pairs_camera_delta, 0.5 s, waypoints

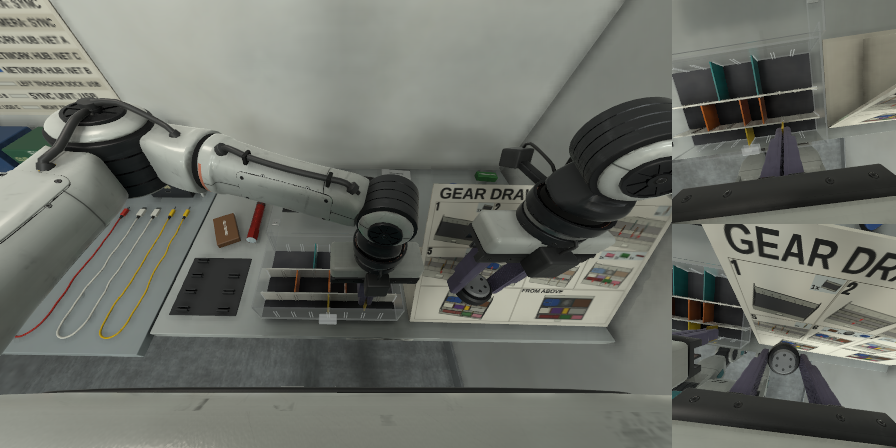R 234 102 379, 0 61 79, 100 0 0, 56. L 58 146 446, 0 62 78, 100 1 -1, 2. Base. Head 0 52. Camera 518, 0 -62 -79

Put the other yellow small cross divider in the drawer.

R: position x=+0 y=+0 z=+0 rotation rx=+0.0 ry=+0.0 rz=+0.1 grip=-7 | L: position x=-1 y=+4 z=+1 grip=-2 | base forward=+0 left=+0 turn_left=+0.0 | head pan=+0.1 tilt=+0.0
